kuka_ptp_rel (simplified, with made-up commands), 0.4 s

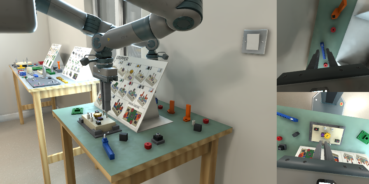R joints 73 18 -115 124 -122 76 -65, 364 -35 83, 0 0 -100, 1 100 0, 11. L joints 68 16 -88 60 -107 75 -21, 712 109 67, 0 -1 -100, -92 -39 0, 30. Torso joints 914. Base. Camera -1 -801 367, 55 80 -25, 83 -56 0

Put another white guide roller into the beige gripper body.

R: PTP_REL {A1 -0.80, A2 -0.06, A3 -0.48, A4 -0.92, A5 -0.86, A6 -0.49, A7 -0.33}
R: GRIP(7.2)
